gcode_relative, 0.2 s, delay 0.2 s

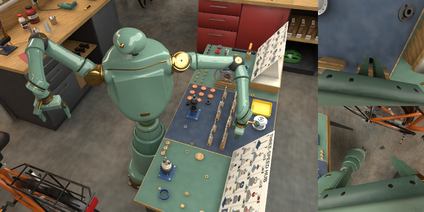R 306 -419 1269, 0 0 -100, 0 -100 0, 110. L 344 525 912, 0 0 -100, 87 -50 0, 12. Base. Camera 1147 38 2143, -68 4 -73, 13 99 -8

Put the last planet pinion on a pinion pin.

T2 G91 G1 X2.3 Y-6.5 Z41.1 A0.2 B0.2 C-0.9 S7.2
